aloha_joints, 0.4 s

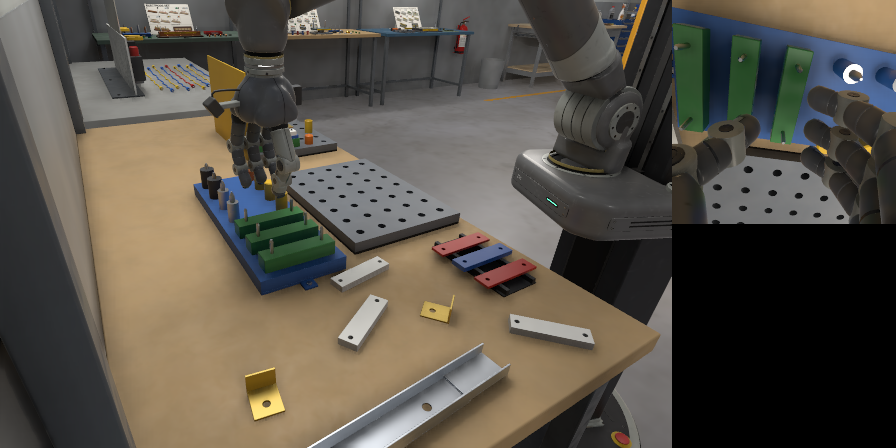R joints -13 37 -9 74 -20 81 40, 702 69 994, 1 -3 -100, 52 -86 4, 37, tips 0 -33 176, 30 28 178, 0 28 178, -30 28 178. Torso joints 699. Base. Camera 677 758 1282, -12 -87 -48, -99 12 3
[-0.220, 0.640, -0.156, 1.298, -0.344, 1.420, 0.696, 0.25, 0.000, -0.033, 0.176, 0.030, 0.028, 0.178, 0.000, 0.028, 0.178, -0.030, 0.028, 0.178, 0.699, 0.000, 0.000, 0.000]

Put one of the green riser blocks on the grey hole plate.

[-0.218, 0.677, -0.186, 1.264, -0.319, 1.415, 0.807, 0.24, 0.000, -0.031, 0.176, 0.030, 0.028, 0.179, 0.000, 0.028, 0.179, -0.030, 0.028, 0.179, 0.699, 0.000, 0.000, 0.000]
